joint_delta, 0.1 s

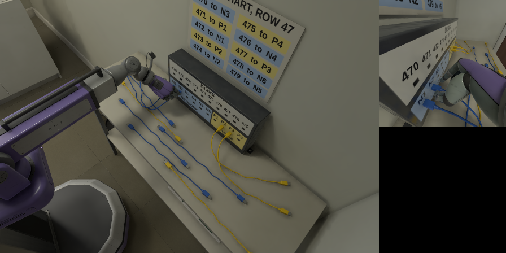R joints -17 90 70 -46 -63 118, 736 77 99, 61 12 -79, 23 -97 3, 10, tips 15 26 123, 15 67 123, 7 37 87, -8 31 78, -18 32 70. Torso joints 542. Base. Camera 379 -552 873, 33 46 -82, 85 -52 5

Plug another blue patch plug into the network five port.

R484513489469416570499t500502499i500500500m500500500r500500499l500500501 B500500500
